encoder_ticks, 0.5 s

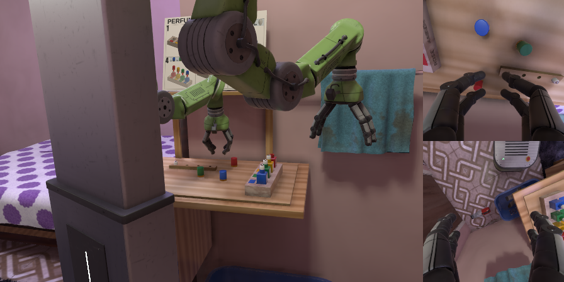R joints 6 -25 74 65 121 147 24, 459 -235 238, 2 0 -100, -1 100 0, 126, tips 18 -74 147, 18 74 147, -18 74 147, -18 -74 147. L joints 6 1 22 78 140 106 82, 544 276 106, 22 14 -97, -53 85 0, 28, tips 18 22 147, 18 -22 146, -18 -22 147, -18 22 147. Torso joints 829. Base. Camera -461 -593 472, 72 65 -24, 66 -75 -4
2114,1763,2891,2785,3419,3725,2319,126,18,-74,147,18,74,147,-18,74,147,-18,-74,147,2118,2064,2295,2934,3643,3251,2982,28,18,22,147,18,-22,146,-18,-22,147,-18,22,147,829,0,0,2048

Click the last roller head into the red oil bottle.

2114,1763,2891,2785,3419,3724,2320,126,18,-74,147,18,74,147,-18,74,147,-18,-74,147,2314,2073,2279,2905,3736,3181,2770,28,18,22,147,18,-22,146,-18,-22,147,-18,21,147,829,0,0,2048
